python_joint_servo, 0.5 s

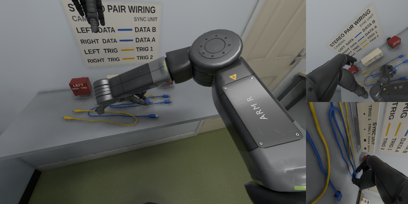R joints 120 2 -118 89 72 -102 68, 530 -97 45, -6 -74 -67, 100 -8 0, 4, tips 15 34 124, 15 60 126, 6 45 63, -10 42 56, -22 41 51. L joints 127 9 -62 66 73 -112 52, 503 31 358, 0 0 -100, -100 0 0, 96, tips 15 12 123, 21 -106 124, 4 -106 125, -13 -107 122, -28 -104 102. Torso joints 229. Base. Camera 130 -21 395, 73 -20 -66, -24 -97 3
right.servo_j([2.103, 0.042, -2.067, 1.554, 1.248, -1.777, 1.179])
right.gripper.move(0.004)
right.move_thumb(0.015, 0.034, 0.124)
right.move_index(0.015, 0.060, 0.126)
right.move_middle(0.006, 0.045, 0.063)
right.move_ring(-0.010, 0.042, 0.056)
right.move_little(-0.022, 0.041, 0.051)
left.servo_j([2.222, 0.158, -1.078, 1.154, 1.273, -1.961, 0.914])
left.gripper.move(0.096)
left.move_thumb(0.015, 0.012, 0.123)
left.move_index(0.021, -0.106, 0.124)
left.move_middle(0.004, -0.106, 0.125)
left.move_ring(-0.013, -0.107, 0.122)
left.move_little(-0.028, -0.104, 0.102)
torso.move(0.229)
base.move(0.000, 0.000, 0.000)

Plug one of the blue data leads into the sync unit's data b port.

right.servo_j([2.152, 0.194, -2.069, 1.786, 1.028, -1.529, 1.020])
right.gripper.move(0.000)
right.move_thumb(0.016, 0.044, 0.122)
right.move_index(0.017, 0.051, 0.123)
right.move_little(-0.021, 0.041, 0.051)
